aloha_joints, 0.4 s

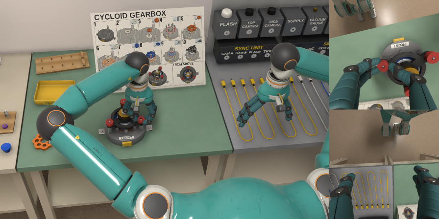R joints 139 66 -47 117 131 -115 7, 346 -136 205, 0 0 -100, 0 100 0, 126, tips 0 -75 146, 12 74 147, -12 74 147. L joints 149 82 -96 107 -64 91 130, 490 224 89, -1 -4 -100, 25 97 -4, 16, tips 0 17 145, 12 -16 146, -12 -17 146. Torso joints 280. Base. Camera -418 302 1081, 68 -12 -72, -13 -99 4
[2.595, 1.434, -1.671, 1.876, -1.117, 1.580, 2.274, 0.13, 0.000, 0.017, 0.145, 0.012, -0.016, 0.146, -0.012, -0.017, 0.146, 2.422, 1.160, -0.825, 2.042, 2.285, -2.010, 0.114, 1.00, 0.000, -0.075, 0.146, 0.012, 0.074, 0.147, -0.012, 0.074, 0.147, 0.280, 0.000, 0.000, 0.000]

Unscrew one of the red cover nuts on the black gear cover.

[2.626, 1.440, -1.706, 1.895, -1.124, 1.557, 2.795, 0.01, 0.000, 0.001, 0.138, 0.012, -0.005, 0.142, -0.012, -0.007, 0.143, 2.421, 1.160, -0.826, 2.042, 2.284, -2.010, 0.114, 1.00, 0.000, -0.075, 0.146, 0.012, 0.074, 0.147, -0.012, 0.074, 0.147, 0.280, 0.000, 0.000, 0.000]
